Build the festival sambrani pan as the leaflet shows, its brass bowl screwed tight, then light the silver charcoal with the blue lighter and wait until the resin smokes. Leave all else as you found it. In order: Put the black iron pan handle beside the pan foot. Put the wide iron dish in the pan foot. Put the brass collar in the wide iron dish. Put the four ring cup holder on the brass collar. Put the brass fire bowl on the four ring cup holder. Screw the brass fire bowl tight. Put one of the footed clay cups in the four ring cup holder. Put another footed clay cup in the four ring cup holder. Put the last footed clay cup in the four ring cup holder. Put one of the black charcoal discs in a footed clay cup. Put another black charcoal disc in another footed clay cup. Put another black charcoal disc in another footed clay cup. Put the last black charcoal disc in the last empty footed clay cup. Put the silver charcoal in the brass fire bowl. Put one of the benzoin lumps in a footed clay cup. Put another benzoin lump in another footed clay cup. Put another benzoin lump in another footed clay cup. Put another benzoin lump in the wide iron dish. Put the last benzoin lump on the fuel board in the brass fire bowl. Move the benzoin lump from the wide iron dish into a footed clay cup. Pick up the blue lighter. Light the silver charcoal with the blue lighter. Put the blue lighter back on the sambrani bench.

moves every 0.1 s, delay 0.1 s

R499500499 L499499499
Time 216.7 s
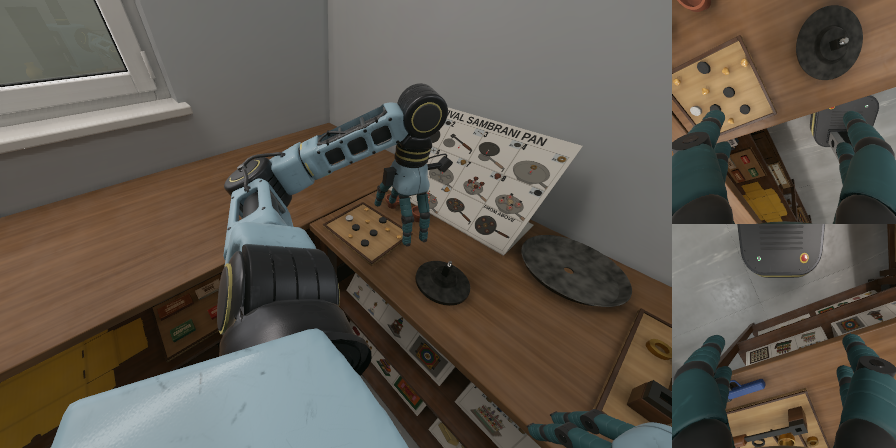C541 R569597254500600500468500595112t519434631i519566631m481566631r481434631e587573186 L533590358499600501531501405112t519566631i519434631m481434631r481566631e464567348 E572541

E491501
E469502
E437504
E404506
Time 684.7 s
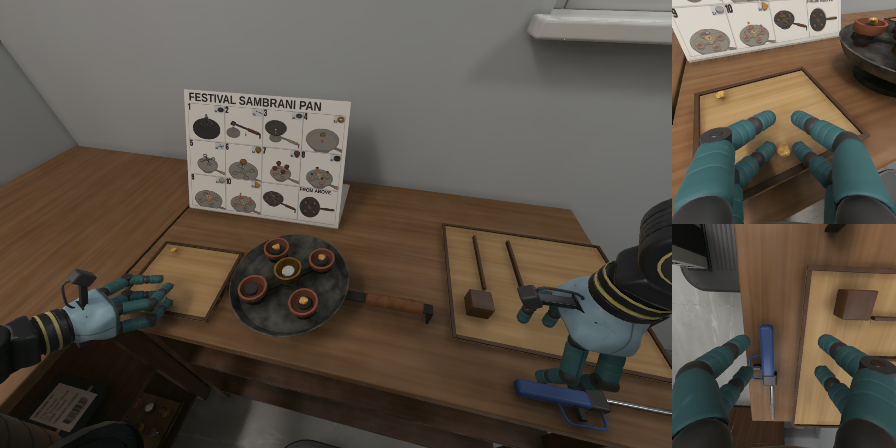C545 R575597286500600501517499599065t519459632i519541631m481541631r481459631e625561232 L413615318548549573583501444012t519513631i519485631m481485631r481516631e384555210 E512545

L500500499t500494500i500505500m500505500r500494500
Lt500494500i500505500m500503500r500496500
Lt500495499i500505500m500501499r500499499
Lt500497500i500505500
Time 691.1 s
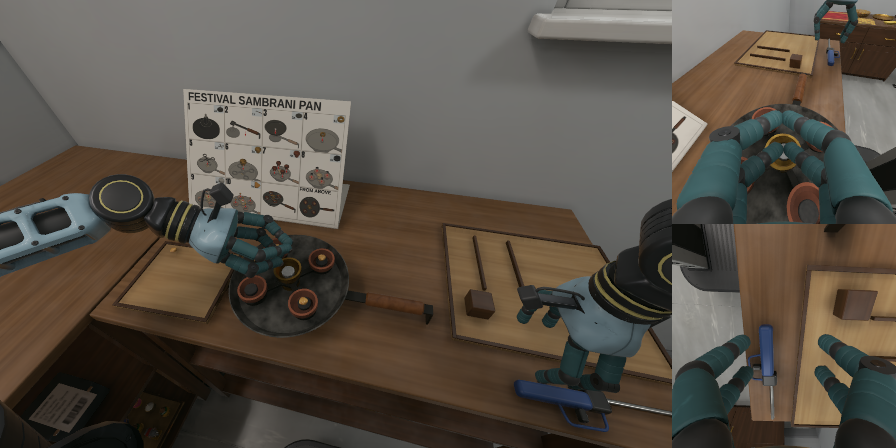C545 R575597286500600501517499599065t519459632i519541631m481541631r481459631e625561231 L476587321587549503503501400000t519505631i519492631m481492630r481507630e375554263 E512545

L505513499
L501510499
L500506499500500500500
hold
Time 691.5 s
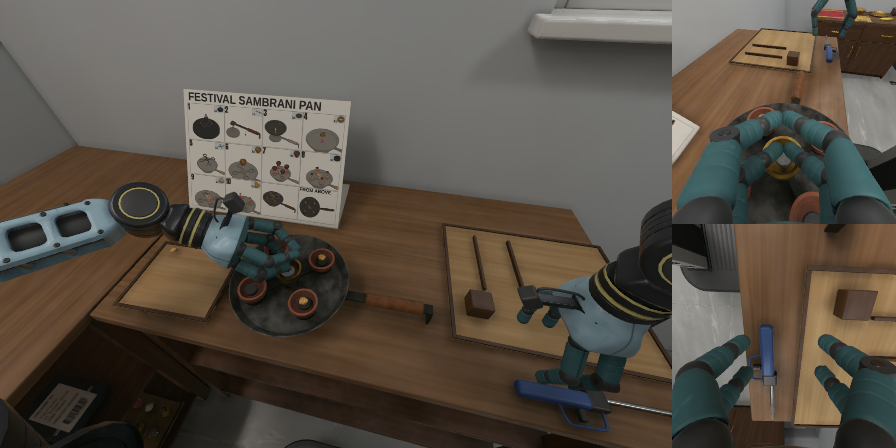C545 R575597286500600501517499599065t519459632i519541631m481541631r481459631e625561231 L478591321587549501501501400000t519505631i519492631m481492630r481507630e377555267 E512545

hold
hold
L497493500500500501500
L494486501500500503500
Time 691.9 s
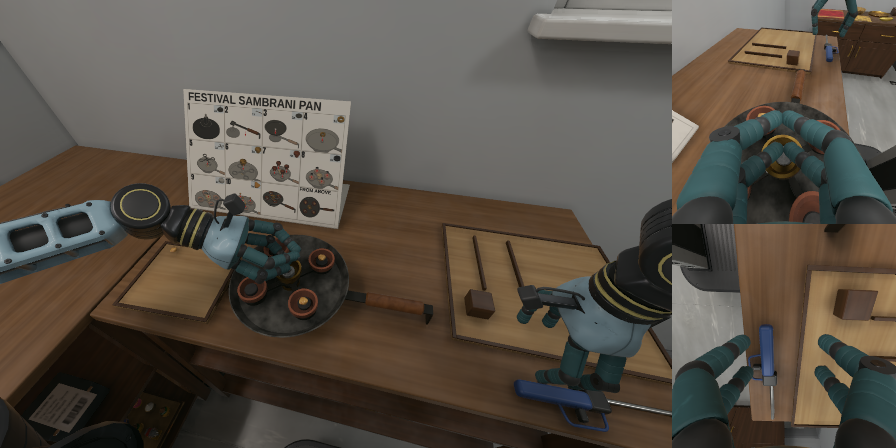C545 R575597286500600501517499599065t519459632i519541631m481541631r481459631e625561231 L478592321587549501501501400000t519505631i519492631m481492630r481507630e377555267 E512545

L487482504500501507500
L479483506501503511500
L470488511501505514500
L463494514502506517500
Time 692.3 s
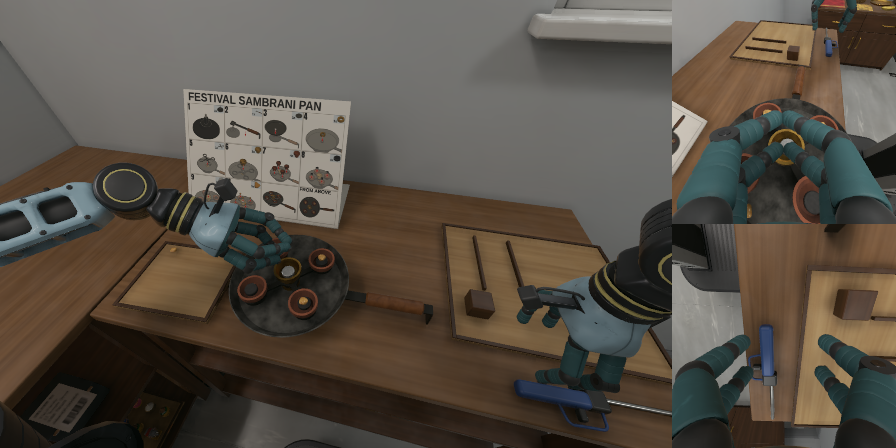C545 R575597286500600501517499599065t519459632i519541631m481541631r481459631e625561231 L472586323582558499498502400000t519505631i519492631m481492630r481507630e376554266 E512545

L459498516502507519500
L456500517502507520500
L456501517502508520500
L456501517502508520500
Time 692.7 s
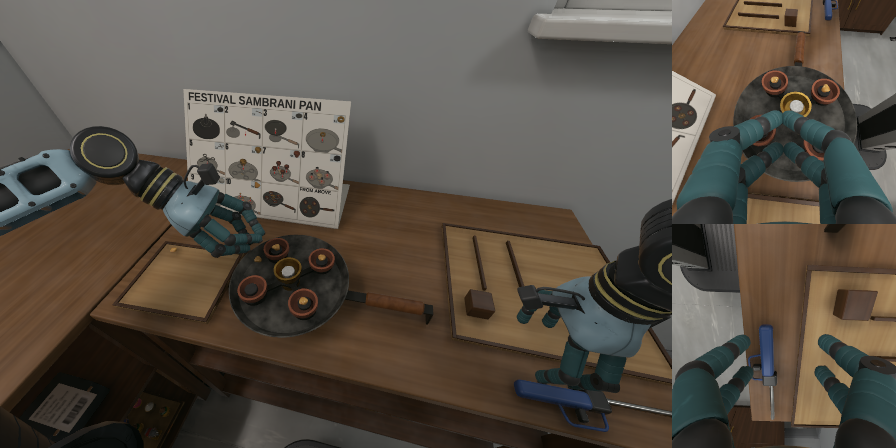C545 R575597286500600501517499599065t519459632i519541631m481541631r481459631e625561231 L460586328570572496491503400000t519505631i519492631m481492630r481507630e377554268 E512545

L456502517502508520500
L457503517502507520500
L457507517503507520500
L457511516504507520500
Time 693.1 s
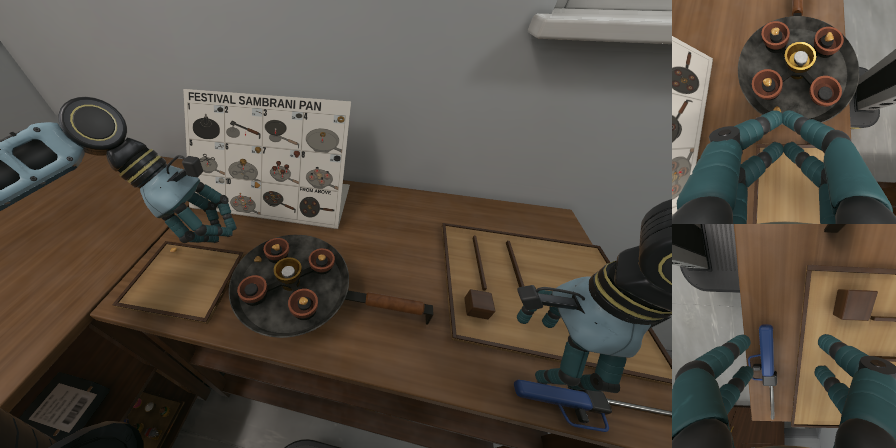C545 R575597286500600501517499599065t519459632i519541631m481541631r481459631e625561231 L445588334552585492482502402000t519505631i519492631m481492630r481507630e378554272 E512545

L456516516505507520500
L456520515505507520500
L456522515506507520500
L457524514506507520500
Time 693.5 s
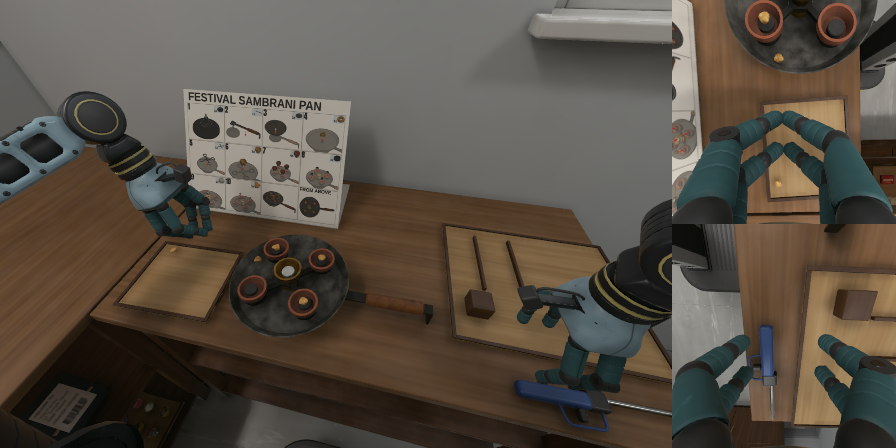C545 R575597286500600501517499599065t519459632i519541631m481541631r481459631e625561231 L429594340530595494473503404000t519505631i519492631m481492630r481507630e380554275 E512545

L459523514506507519500
L462522512505507518500
L467518511505506516500
L472515509504505514500
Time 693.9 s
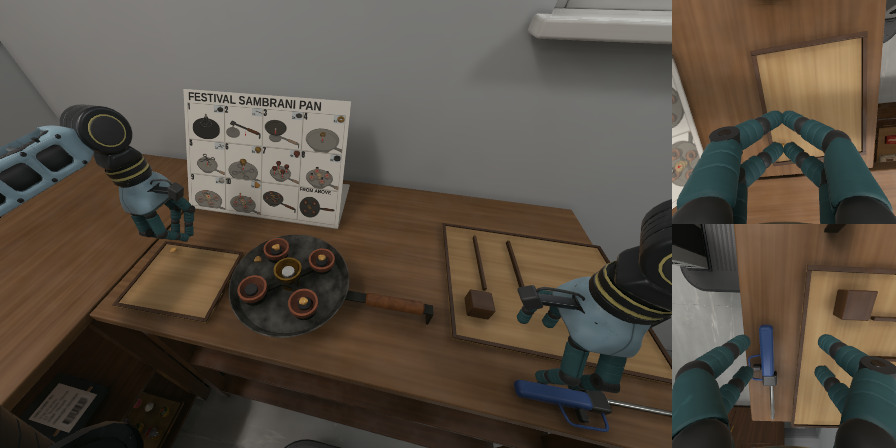C545 R575597286500600501517499599065t519459632i519541631m481541631r481459631e625561231 L417601344513599498466502406000t519505631i519492631m481492630r481507630e380555275 E512545

L479511506503504510500
L486508504502503507500
hold
L497502501
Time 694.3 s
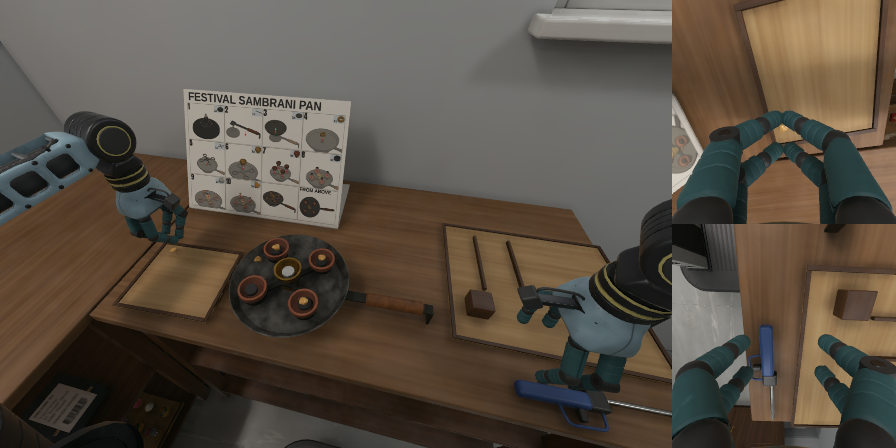C545 R575597286500600501517499599065t519459632i519541631m481541631r481459631e625561231 L410604346502600501462501408000t519505631i519492631m481492630r481507630e380556275 E512545

L499500500501500501500
hold
hold
hold
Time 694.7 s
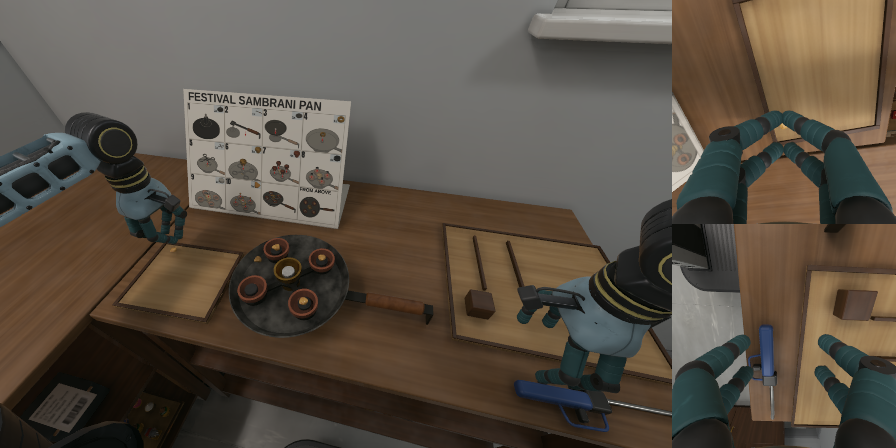C545 R575597286500600501517499599065t519459632i519541631m481541631r481459631e625561231 L410605347501600501462502408000t519505631i519492631m481492630r481507630e380556275 E512545

Lt500501500i500501500m500498501r500502501
Lt500515504i500486504m500484505r500516505
Lt500536506i500467506m500463506r500535506
Lt500550501i500456503m500458503r500545503
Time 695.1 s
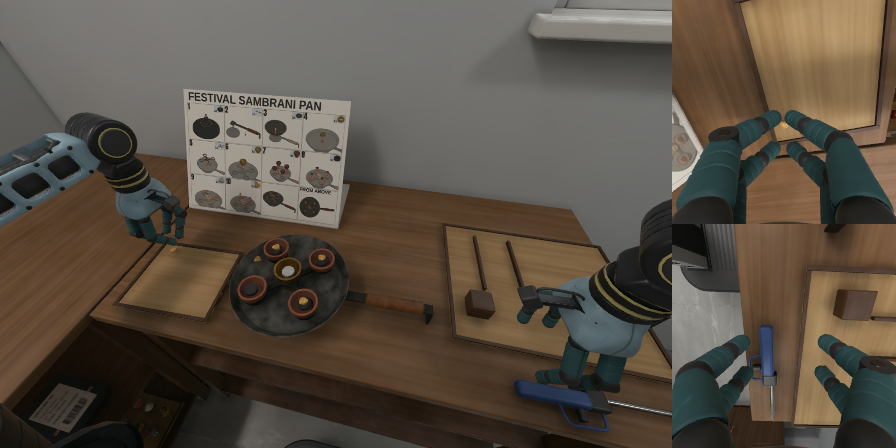C545 R575597286500600501517499599065t519459632i519541631m481541631r481459631e625561231 L410605347501600502462502408011t519513633i519486633m481485633r481515633e380556275 E512545

Lt500539498i500455497m500461498r500545497
Lt500527495i500468495m500471495
Lt500514496i500482495r500517495
Lm500490497
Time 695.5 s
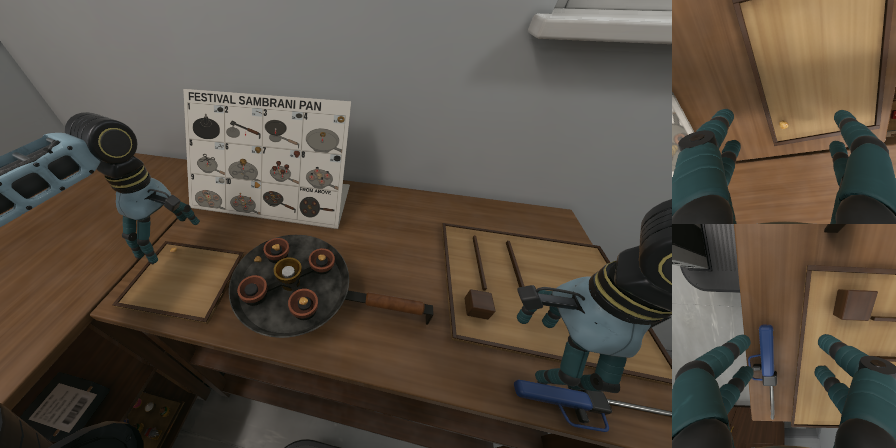C545 R575597286500600501517499599065t519459632i519541631m481541631r481459631e625561231 L410605347501600502462502408110t519563632i519437632m481438632r481563632e380556275 E512545

hold
Lt500489500i500511500m500510500r500489500
Lt500488500i500512500m500512500r500488500
Lt500489500i500511500m500511500r500489500
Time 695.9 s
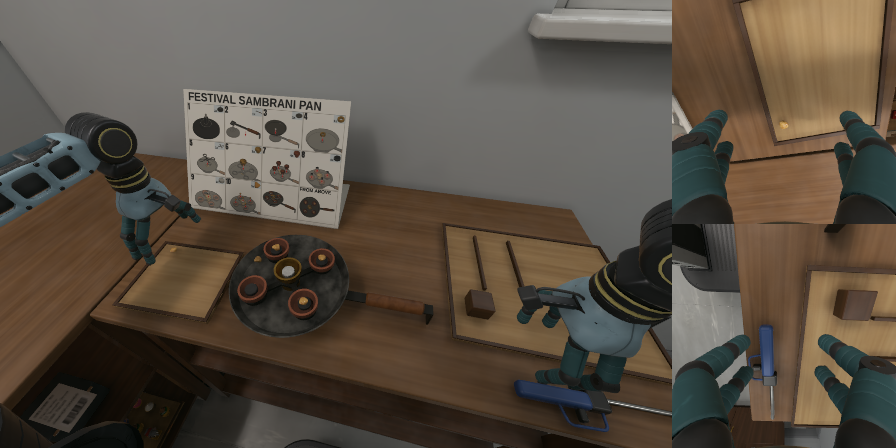C545 R575597286500600501517499599065t519459632i519541631m481541631r481459631e625561231 L410605347501600502462502408103t519559632i519440632m481440632r481560632e380556275 E512545

Lt500490499i500510499m500510499r500490499
Lt500489497i500510499m500510499r500490499
Lt500489492i500511495m500511495r500489495
Lt500484484i500512488m500512488r500488488
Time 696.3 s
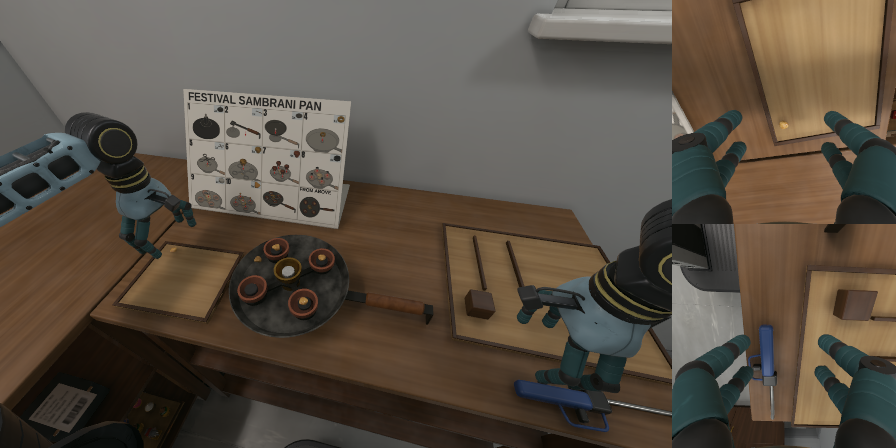C545 R575597286500600501517499599065t519459632i519541631m481541631r481459631e625561231 L410605347501600502462502408076t519545630i519453631m481453631r481547631e380556275 E512545

Lt500485484i500517483m500517483r500483483
Lt500488487i500514484m500514484r500486484
Lt500491492i500511488m500511488r500489488
Lt500492496i500508493m500508493r500492493
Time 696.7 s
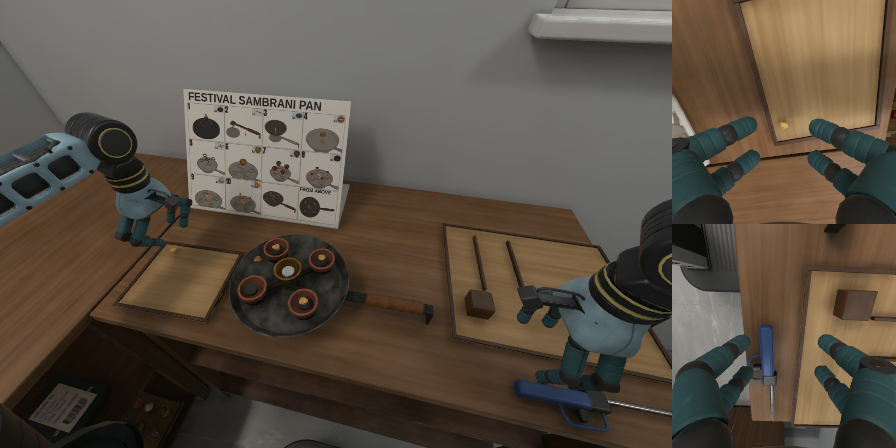C545 R575597286500600501517499599065t519459632i519541631m481541631r481459631e625561231 L410605347501600502462502408041t519527612i519470615m481471615r481530615e380556275 E512545

Lt500497498i500508496m500508496r500492496
Lt500495499i500503498m500502498r500497498
Lt500497500i500503499m500503499r500497499
Lt500499500i500502499m500503499r500498499
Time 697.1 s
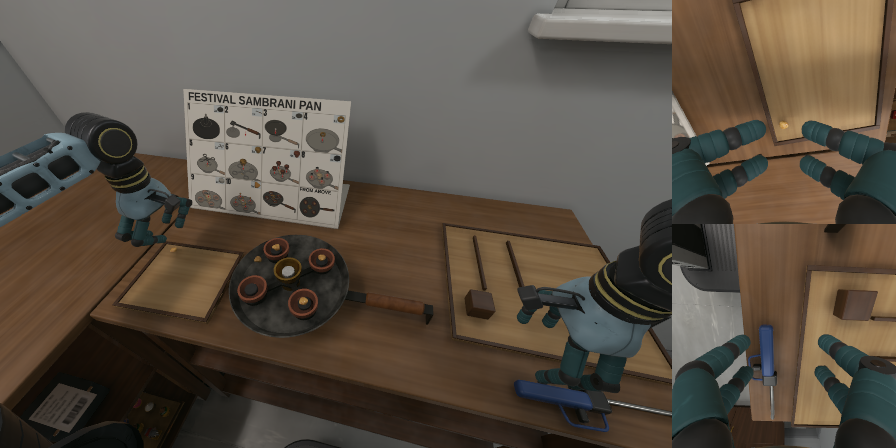C545 R575597286500600501517499599065t519459632i519541631m481541631r481459631e625561231 L410605347501600502462502408026t519520609i519478609m481477609r481522609e380556275 E512545

Lt500500499i500503499r500497499
Lt500499499i500501499m500501499r500499499
Li500501499m500501499r500499499
hold
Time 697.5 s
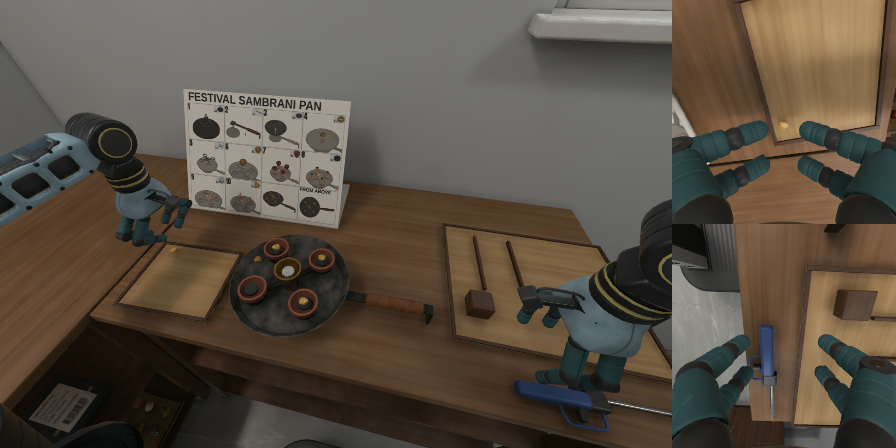C545 R575597286500600501517499599065t519459632i519541631m481541631r481459631e625561231 L410605347501600502462502408024t519520608i519480608m481480609r481520608e380556275 E512545

Lt500499500
L500501499t500501501i500499501m500499501r500501501
L500504499t500500501i500501500m500501500r500499500
L500510499
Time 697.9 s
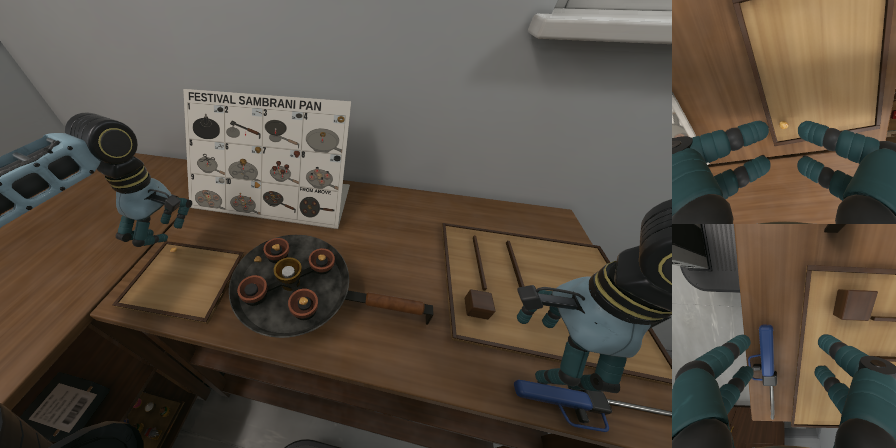C545 R575597286500600501517499599065t519459632i519541631m481541631r481459631e625561231 L410605347501600502462502408023t519519609i519480608m481480609r481520608e380556275 E512545

L500515499t500499500
L501519499t500501500i500501501m500501501r500499501
L500521499t500501500
L500520499
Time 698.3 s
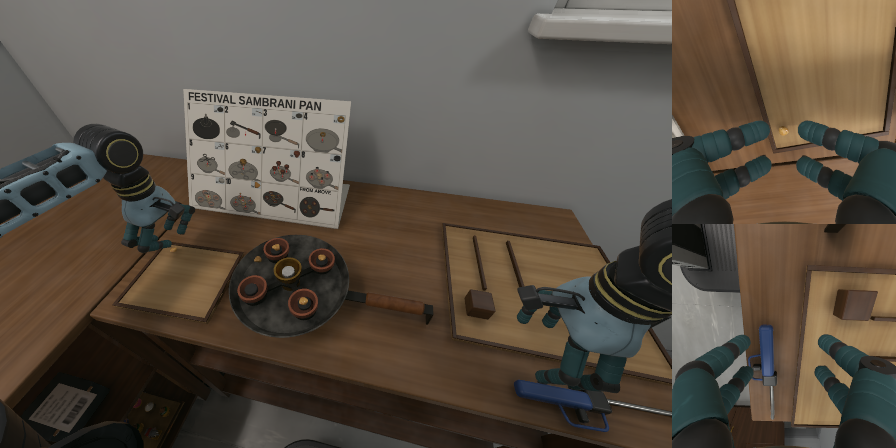C545 R575597286500600501517499599065t519459632i519541631m481541631r481459631e625561231 L410611347501600501462502408023t519519609i519481609m481481609r481519609e380557275 E512545

L500518499
L500513499t500499500
L500509499
L500505499
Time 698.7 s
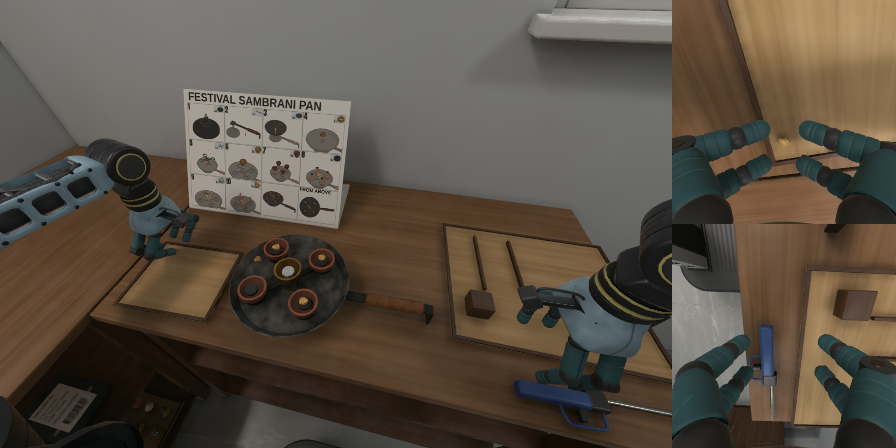C545 R575597286500600501517499599065t519459632i519541631m481541631r481459631e625561231 L410616347501600501462502408022t519519609i519481609m481481609r481519609e380557275 E512545

hold
hold
hold
L500501499
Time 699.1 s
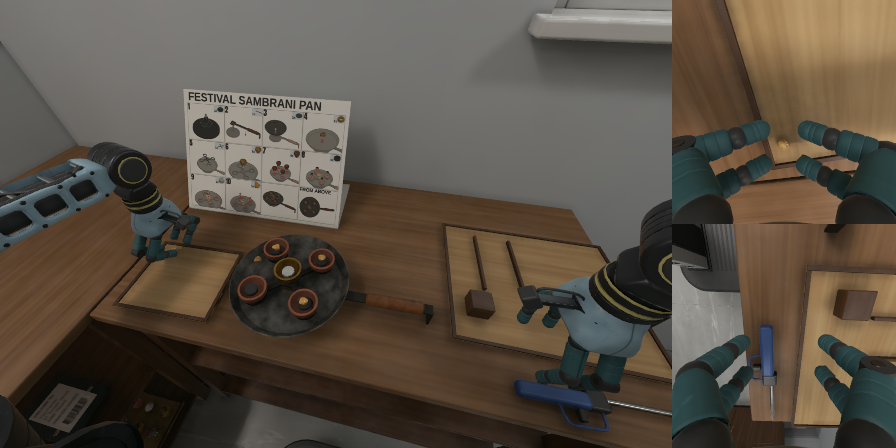C545 R575597286500600501517499599065t519459632i519541631m481541631r481459631e625561231 L409617347501600501462502408022t519519609i519481609m481481609r481519609e380557275 E512545

L501503499
L500506499
L500508500
L500509500
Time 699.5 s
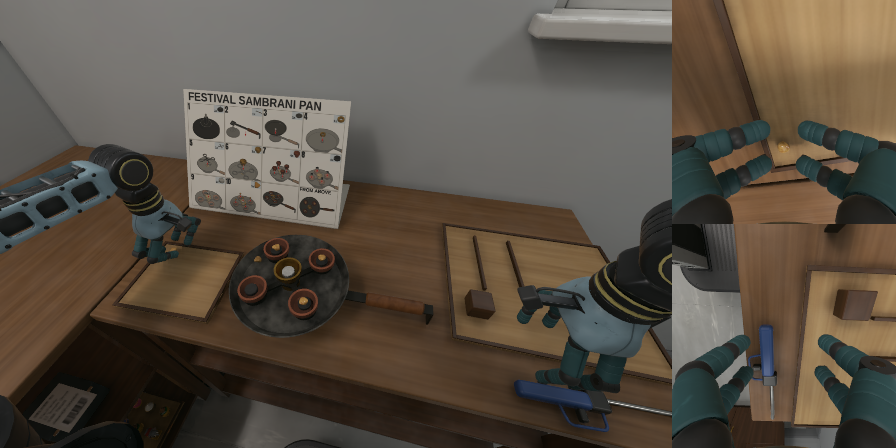C545 R575597286500600501517499599065t519459632i519541631m481541631r481459631e625561231 L409619347501600502462502408022t519519609i519481609m481481609r481519609e380558275 E512545

L501509499
L501508499
L501507499
L501505500
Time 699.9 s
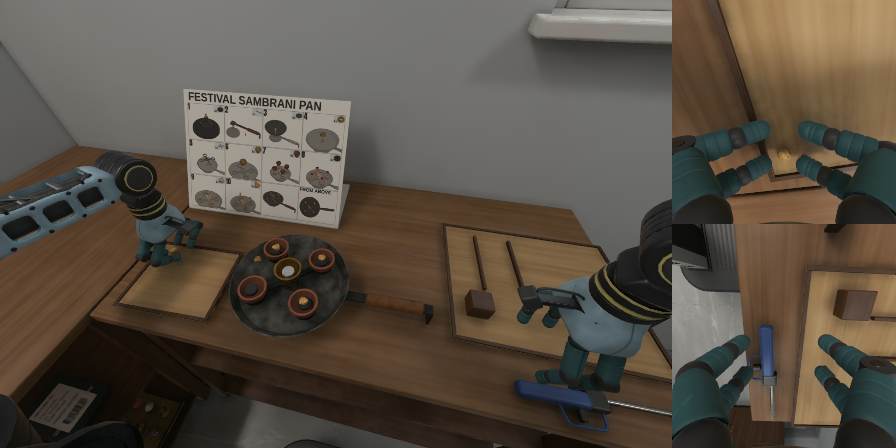C545 R575597286500600501517499599065t519459632i519541631m481541631r481459631e625561231 L410621347501600501462502408022t519519609i519481609m481481609r481519609e380558276 E512545

L500503499
L500501499
hold
hold
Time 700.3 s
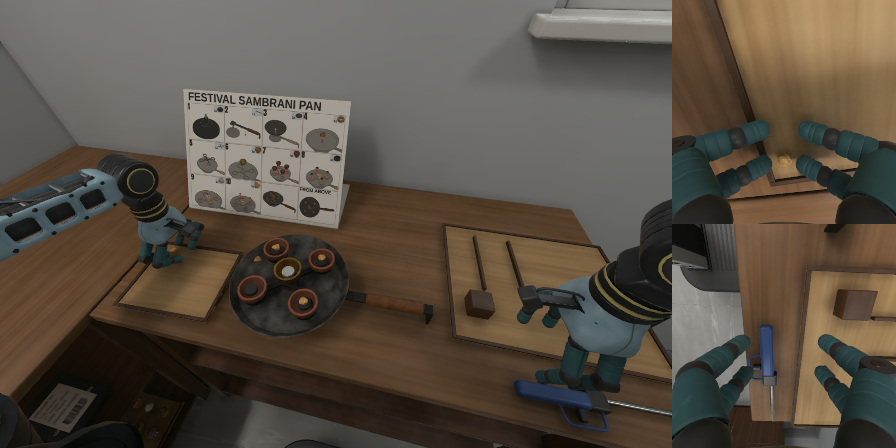C545 R575597286500600501517499599065t519459632i519541631m481541631r481459631e625561231 L410623347501600502462502408022t519519609i519481609m481481609r481519609e380559276 E512545

Lt500495500i500505500m500505500r500495500
hold
Lt500495500i500505500m500505500r500495500
Lt500495500i500505500m500505500r500495500
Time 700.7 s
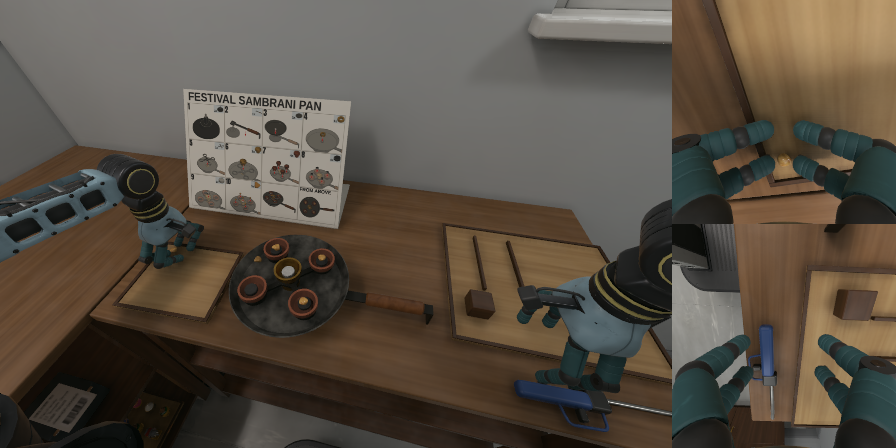C545 R575597286500600501517499599065t519459632i519541631m481541631r481459631e625561231 L410623347501600502462502408014t519515609i519485609m481485609r481515609e380559276 E512545

Lt500495500i500505500m500505500r500495500
Lt500495500i500505500m500505500r500495500
Lt500495500i500505500m500500499r500500499
Lt500495500i500505500m500499499r500501499
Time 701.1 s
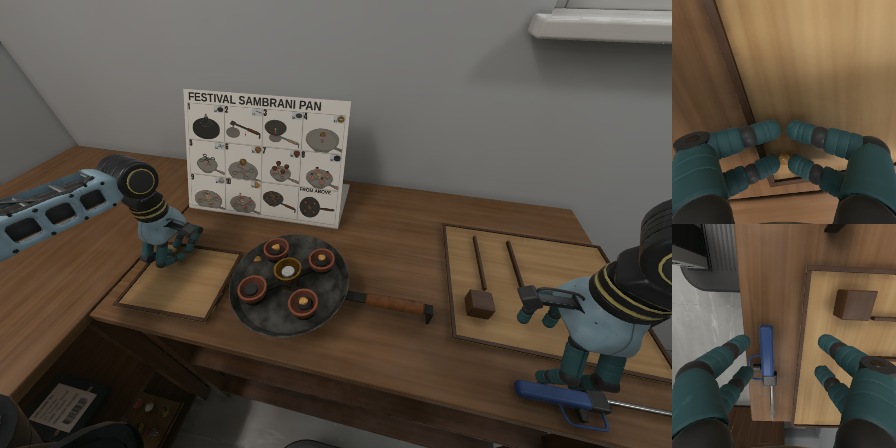C545 R575597286500600501517499599065t519459632i519541631m481541631r481459631e625561231 L410623347501600502462502408002t519509609i519490609m481489610r481511610e380559276 E512545

Lt500496500i500505500
Lt500500499i500501498m500504498r500496498
Lt500499498i500502497m500506498r500494498
Lm500506498r500494498
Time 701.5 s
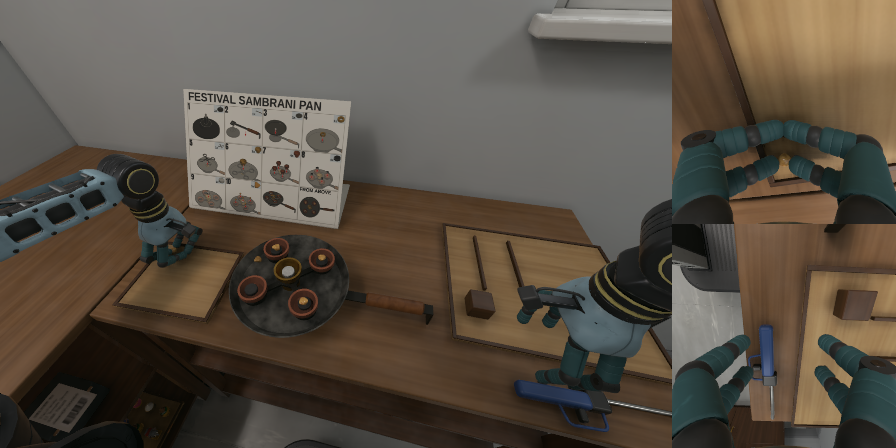C545 R575597286500600501517499599065t519459632i519541631m481541631r481459631e625561231 L410623347501600502462502408000t519506609i519493609m481489609r481511609e380559276 E512545

Li500503498r500494498
Lt500498499i500503498m500505497
Lm500505497r500495497
hold
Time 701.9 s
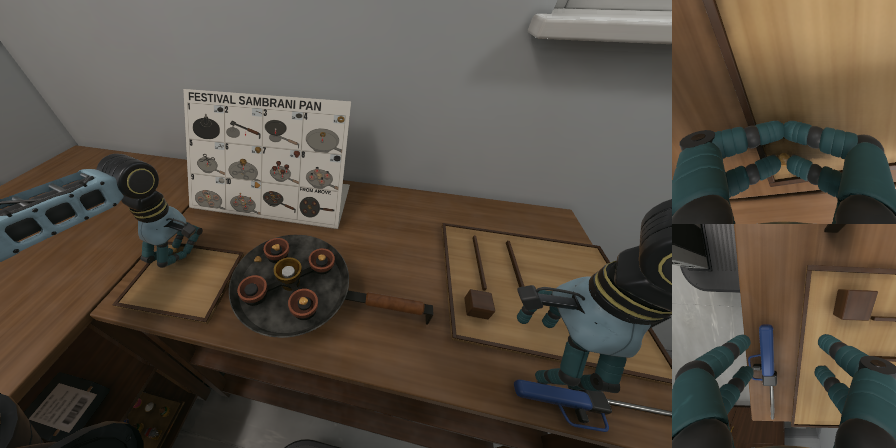C545 R575597286500600501517499599065t519459632i519541631m481541631r481459631e625561231 L410623347501600502462502408000t519506608i519493608m481490609r481510609e380559276 E512545

hold
hold
hold
hold
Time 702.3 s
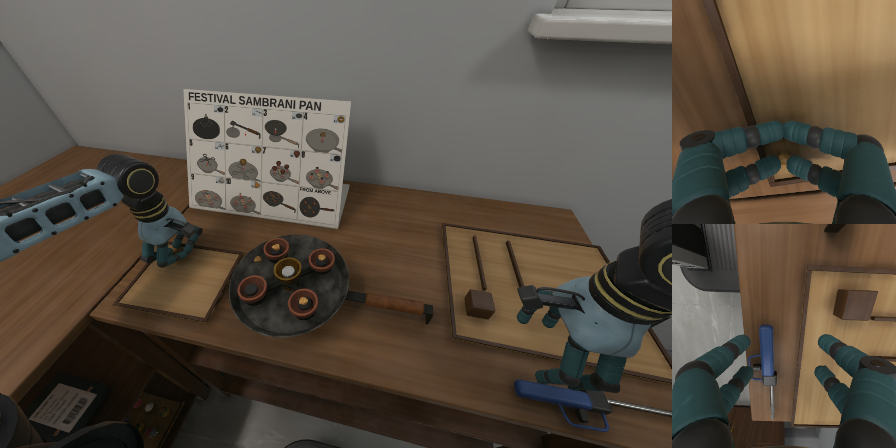C545 R575597286500600501517499599065t519459632i519541631m481541631r481459631e625561231 L410623347501600502462502408000t519506608i519493608m481490609r481510609e380559276 E512545

hold
hold
hold
L500498499
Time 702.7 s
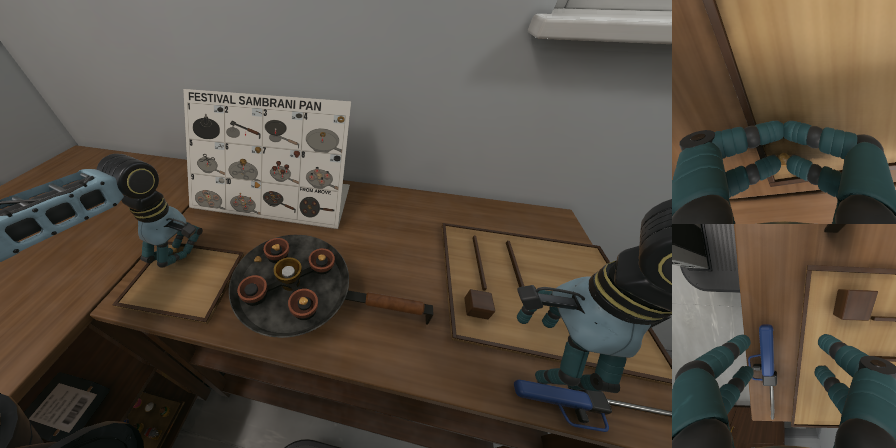C545 R575597286500600501517499599065t519459632i519541631m481541631r481459631e625561231 L410623347501600502462502408000t519506608i519493608m481490609r481510609e380559276 E512545

L500497499
L500496500
L501496500
L501496499
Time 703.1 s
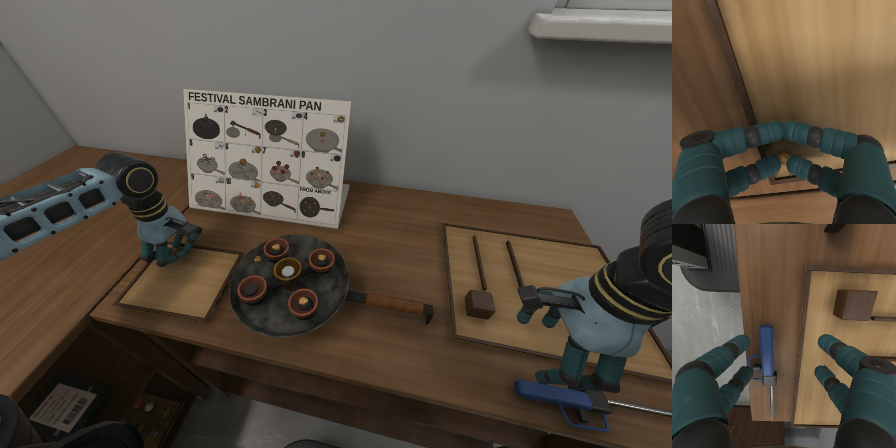C545 R575597286500600501517499599065t519459632i519541631m481541631r481459631e625561231 L410622347501600502462502408000t519506608i519493608m481490609r481510609e380558276 E512545

L501496499
L500496499i500503498
Lm500503499
Lt500498499r500498499
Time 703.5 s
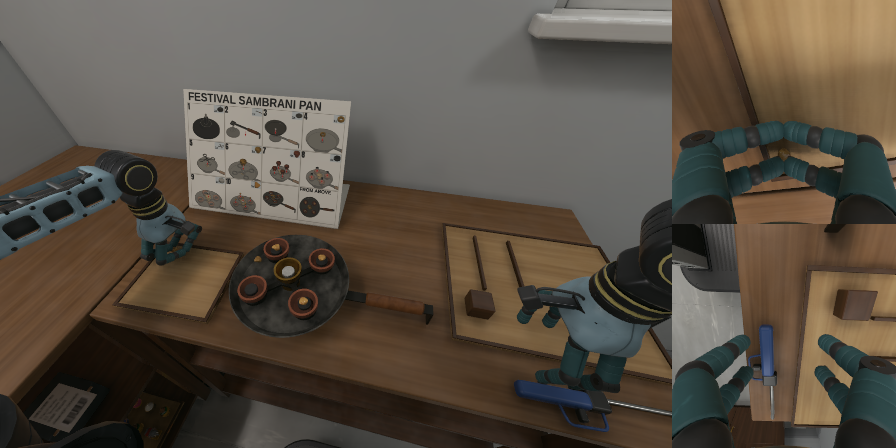C545 R575597286500600501517499599065t519459632i519541631m481541631r481459631e625561231 L410621347501600502462502408000t519506608i519493608m481493607r481507607e380558276 E512545

Li500504498
hold
hold
hold
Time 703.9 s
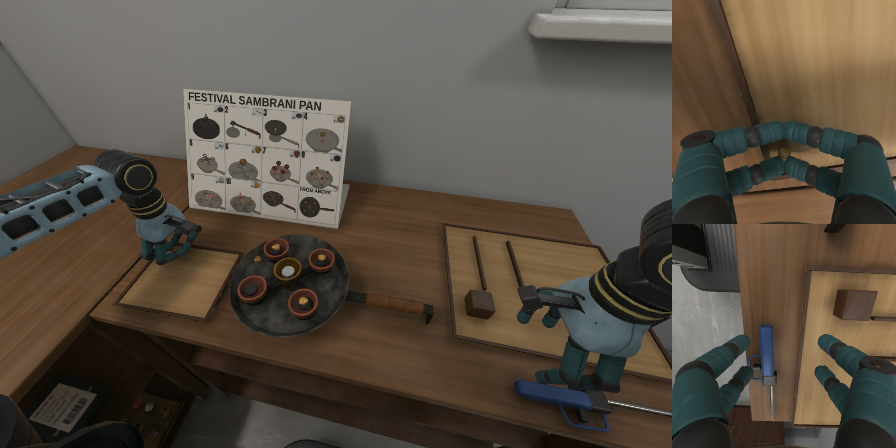C545 R575597286500600501517499599065t519459632i519541631m481541631r481459631e625561231 L410621347501600502462502408000t519506609i519493608m481494607r481507607e380558276 E512545

hold
hold
hold
hold
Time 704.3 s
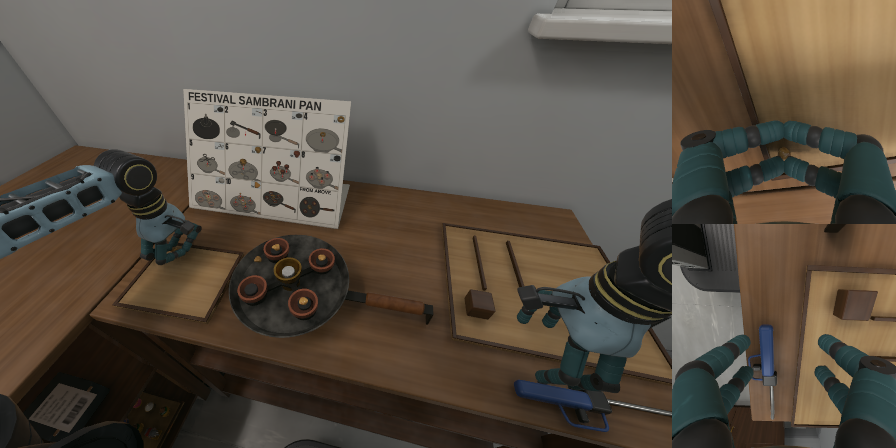C545 R575597286500600501517499599065t519459632i519541631m481541631r481459631e625561231 L410621347501600502462502408000t519506609i519494608m481494607r481507607e380558276 E512545

hold
hold
hold
hold
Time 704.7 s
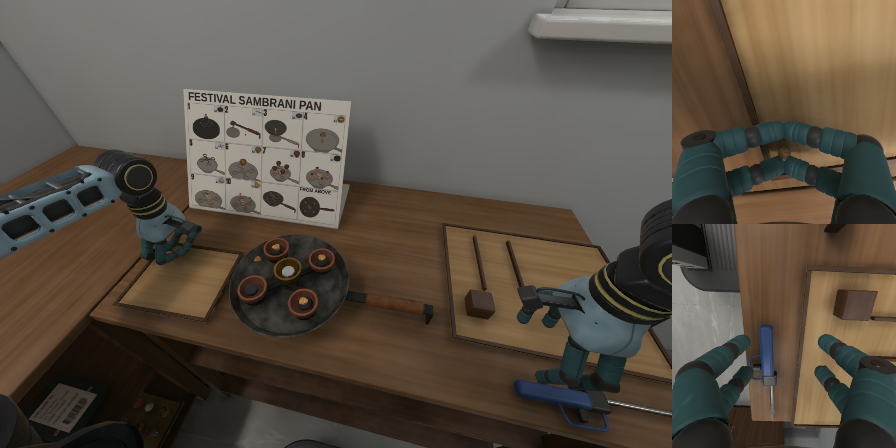C545 R575597286500600501517499599065t519459632i519541631m481541631r481459631e625561231 L410621347501600502462502408000t519506609i519494608m481494607r481507607e380558276 E512545

hold
hold
hold
hold
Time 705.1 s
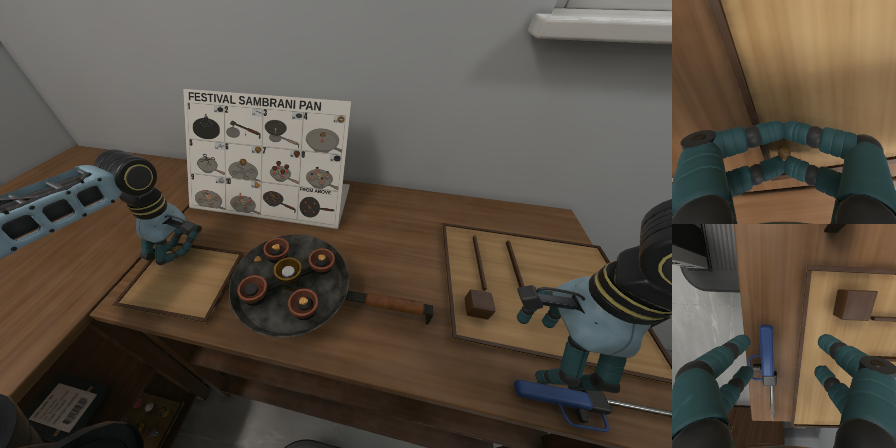C545 R575597286500600501517499599065t519459632i519541631m481541631r481459631e625561231 L410621347501600502462502408000t519506609i519494608m481494607r481507607e380558276 E512545

hold
hold
L500499499500503500500t500499499i500502498m500501499r500499499
L500499498500505500500t500504500i500497500m500496501r500504501
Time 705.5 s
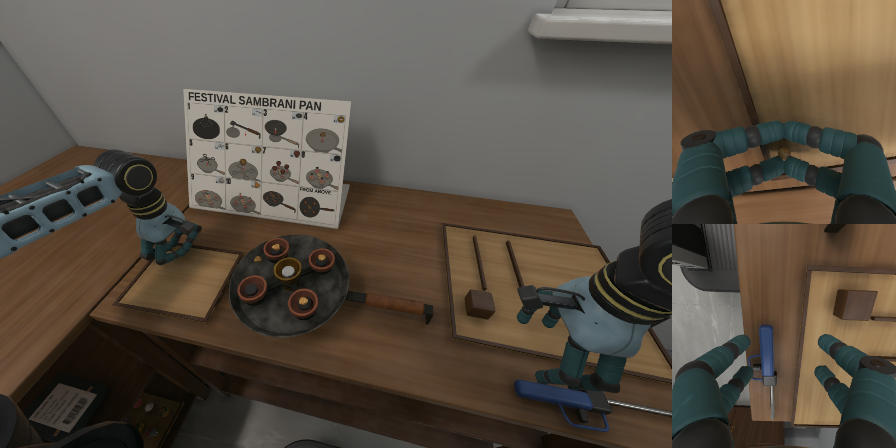C545 R575597286500600501517499599065t519459632i519541631m481541631r481459631e625561231 L410621347501600502462502408000t519506609i519493608m481494607r481507607e380558276 E512545

L499498498500509500500t500510500i500491500m500491501r500509501
L499498497500513500500t500511501i500490501m500489502r500510502
L499497497500516500500m500492501
L499497497500517500500t500504500
